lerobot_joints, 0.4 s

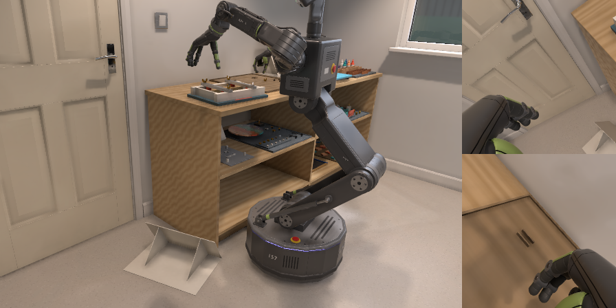R joints 96 73 -95 74 99 -55 -10, 543 -496 902, -1 3 -100, 99 16 0, 30, tips 15 24 125, 24 69 126, 6 69 126, -10 40 66, -22 39 60. L joints 67 121 -39 126 110 -72 14, 282 431 1057, 0 0 -100, -100 0 0, 96, tips 15 12 123, 21 -106 124, 4 -106 125, -13 -107 122, -28 -104 102. Torso joints 324. Base. Camera -586 1580 1254, 50 -78 -37, -83 -55 3
{"right_j1.pos": 95.5, "right_j2.pos": 73.2, "right_j3.pos": -94.6, "right_j4.pos": 74.1, "right_j5.pos": 99.2, "right_j6.pos": -54.9, "right_j7.pos": -10.1, "right_grip.pos": 31, "right_thumb_x.pos": 15.1, "right_thumb_y.pos": 24.3, "right_thumb_z.pos": 124.6, "right_index_x.pos": 23.5, "right_index_y.pos": 69.3, "right_index_z.pos": 125.6, "right_middle_x.pos": 6.5, "right_middle_y.pos": 69.2, "right_middle_z.pos": 125.6, "right_ring_x.pos": -10.0, "right_ring_y.pos": 39.8, "right_ring_z.pos": 65.7, "right_little_x.pos": -21.6, "right_little_y.pos": 38.8, "right_little_z.pos": 59.8, "left_j1.pos": 67.0, "left_j2.pos": 120.8, "left_j3.pos": -38.5, "left_j4.pos": 125.5, "left_j5.pos": 109.6, "left_j6.pos": -71.6, "left_j7.pos": 14.4, "left_grip.pos": 100, "left_thumb_x.pos": 15.1, "left_thumb_y.pos": 12.0, "left_thumb_z.pos": 123.1, "left_index_x.pos": 21.1, "left_index_y.pos": -105.7, "left_index_z.pos": 124.2, "left_middle_x.pos": 4.0, "left_middle_y.pos": -106.2, "left_middle_z.pos": 125.3, "left_ring_x.pos": -12.5, "left_ring_y.pos": -106.9, "left_ring_z.pos": 121.5, "left_little_x.pos": -28.1, "left_little_y.pos": -104.4, "left_little_z.pos": 102.2, "t1.pos": 324.1, "forward.pos": 0.0, "left.pos": 0.0, "turn_left.pos": 0.0}

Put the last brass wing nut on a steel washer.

{"right_j1.pos": 92.2, "right_j2.pos": 72.3, "right_j3.pos": -93.2, "right_j4.pos": 62.2, "right_j5.pos": 99.2, "right_j6.pos": -53.0, "right_j7.pos": -12.9, "right_grip.pos": 31, "right_thumb_x.pos": 15.3, "right_thumb_y.pos": 23.9, "right_thumb_z.pos": 124.5, "right_index_x.pos": 23.5, "right_index_y.pos": 69.5, "right_index_z.pos": 125.6, "right_middle_x.pos": 6.4, "right_middle_y.pos": 69.8, "right_middle_z.pos": 125.7, "right_ring_x.pos": -10.1, "right_ring_y.pos": 39.9, "right_ring_z.pos": 66.2, "right_little_x.pos": -21.0, "right_little_y.pos": 38.8, "right_little_z.pos": 59.4, "left_j1.pos": 67.0, "left_j2.pos": 120.8, "left_j3.pos": -38.5, "left_j4.pos": 125.5, "left_j5.pos": 109.5, "left_j6.pos": -71.6, "left_j7.pos": 14.4, "left_grip.pos": 100, "left_thumb_x.pos": 15.1, "left_thumb_y.pos": 12.0, "left_thumb_z.pos": 123.1, "left_index_x.pos": 21.1, "left_index_y.pos": -105.7, "left_index_z.pos": 124.2, "left_middle_x.pos": 4.0, "left_middle_y.pos": -106.2, "left_middle_z.pos": 125.3, "left_ring_x.pos": -12.5, "left_ring_y.pos": -106.9, "left_ring_z.pos": 121.5, "left_little_x.pos": -28.1, "left_little_y.pos": -104.4, "left_little_z.pos": 102.2, "t1.pos": 324.1, "forward.pos": -0.1, "left.pos": -0.1, "turn_left.pos": 0.0}
